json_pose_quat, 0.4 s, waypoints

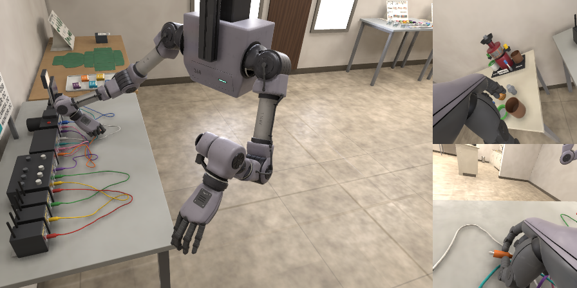R 253 -593 20, -30 -17 -94, -33 94 -7, 0, tips 15 39 108, 22 59 109, 5 45 62, -12 43 55, -28 40 50. L 521 322 263, 0 0 -100, -100 0 0, 96, tips 15 12 123, 26 -106 124, 5 -106 125, -16 -106 122, -40 -102 103. Base. Camera 906 663 897, -66 -49 -57, -63 77 6
{"right": {"position": [0.253, -0.593, 0.020], "rotation": [0.165, 0.157, -0.972, 0.061], "gripper": 0.000, "thumb": [0.015, 0.039, 0.108], "index": [0.022, 0.059, 0.109], "middle": [0.005, 0.045, 0.062], "ring": [-0.012, 0.043, 0.055], "little": [-0.028, 0.040, 0.050]}, "left": {"position": [0.521, 0.322, 0.263], "rotation": [0.000, -0.707, 0.707, 0.000], "gripper": 0.096, "thumb": [0.015, 0.012, 0.123], "index": [0.026, -0.106, 0.124], "middle": [0.005, -0.106, 0.125], "ring": [-0.016, -0.106, 0.122], "little": [-0.040, -0.102, 0.103]}, "base": [0.000, 0.000, 0.000]}

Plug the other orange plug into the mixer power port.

{"right": {"position": [0.255, -0.591, 0.031], "rotation": [0.152, 0.154, -0.973, 0.078], "thumb": [0.017, 0.046, 0.104], "index": [0.021, 0.052, 0.106]}, "left": {"index": [0.026, -0.105, 0.124]}}
